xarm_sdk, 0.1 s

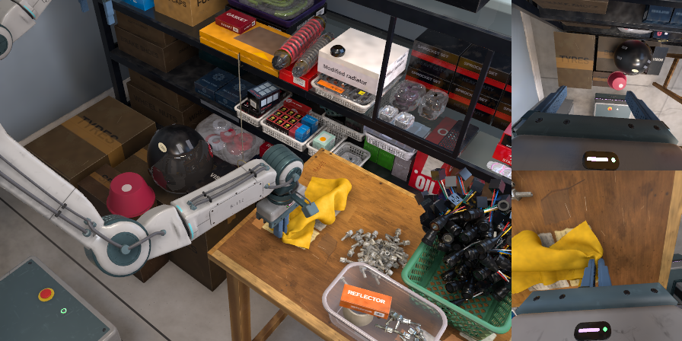R 538 -593 18, 1 0 -100, -100 7 -1, 5. L 725 240 206, 0 0 -100, 0 -100 0, 110. Camera -96 -1052 977, 55 46 -70, 64 -77 -1
right.set_servo_cartesian([537.9, -593.4, 17.7, -179.4, -0.2, -93.8])
right.set_gripper_position(39)
left.set_servo_cartesian([724.8, 239.8, 206.3, -179.9, 0.0, 0.0])
left.set_gripper_position(850)

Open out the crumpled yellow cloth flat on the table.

right.set_servo_cartesian([531.0, -594.0, 26.8, -179.9, -0.2, -93.8])
right.set_gripper_position(1)
left.set_servo_cartesian([725.2, 239.3, 206.2, -179.9, -0.1, 0.0])
